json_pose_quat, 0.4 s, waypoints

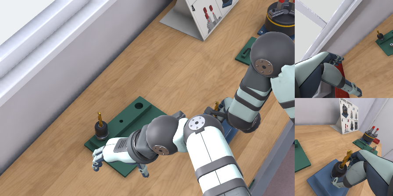R 391 -407 90, 45 0 -89, 1 -100 0, 33, tips 13 8 104, 13 70 105, 5 37 62, -9 34 55. L 509 -18 347, 0 0 -100, -100 0 0, 81, tips 13 10 103, 18 -89 104, 3 -89 105, -11 -90 102. Base. Camera 258 470 1229, 23 -59 -77, -94 -35 -1
{"right": {"position": [0.391, -0.407, 0.090], "rotation": [0.001, -0.973, -0.004, -0.232], "gripper": 0.033, "thumb": [0.013, 0.008, 0.104], "index": [0.013, 0.070, 0.105], "middle": [0.005, 0.037, 0.062], "ring": [-0.009, 0.034, 0.055]}, "left": {"position": [0.509, -0.018, 0.347], "rotation": [0.000, -0.707, 0.707, 0.001], "gripper": 0.081, "thumb": [0.013, 0.010, 0.103], "index": [0.018, -0.089, 0.104], "middle": [0.003, -0.089, 0.105], "ring": [-0.011, -0.090, 0.102]}, "base": [0.000, 0.000, 0.000]}

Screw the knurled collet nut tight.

{"right": {"position": [0.391, -0.407, 0.089], "gripper": 0.022, "thumb": [0.013, 0.015, 0.104], "index": [0.013, 0.062, 0.105], "middle": [0.005, 0.037, 0.063]}}
